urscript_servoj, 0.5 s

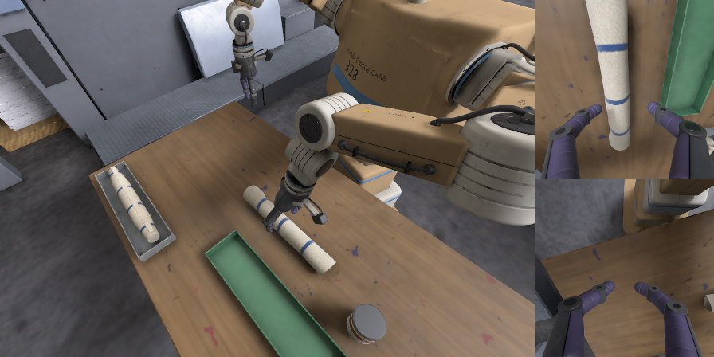R joints 129 30 -117 115 -70 26 82, 358 -231 142, 0 0 -100, 0 100 0, 28, tips 0 -23 146, 0 22 146. L joints 108 29 -107 104 -68 4 2, 436 186 72, 17 -13 -98, 95 30 13, 66, tips 0 41 146, 0 -41 147. Torso joints 484. Base. Camera 561 461 596, -21 -60 -77, -92 39 -6
servoj([2.2594, 0.5259, -2.0468, 2.0122, -1.2177, 0.4587, 1.4356]) # right
rq_move(198) # right
set_thumb([0.000, -0.023, 0.146]) # right
set_index([0.000, 0.022, 0.146]) # right
servoj([1.8828, 0.5118, -1.8664, 1.8076, -1.1879, 0.0711, 0.0307]) # left
rq_move(122) # left
set_thumb([0.000, 0.041, 0.146]) # left
set_index([0.000, -0.041, 0.147]) # left
set_torso([0.484])
set_base([0.000, 0.000, 0.0000])

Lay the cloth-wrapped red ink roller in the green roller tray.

rq_move(199) # right
servoj([1.8733, 0.5200, -1.8571, 1.8964, -1.1921, 0.0170, 0.1040]) # left
rq_move(123) # left
set_thumb([0.000, 0.042, 0.146]) # left
set_base([0.000, 0.000, 0.0004])
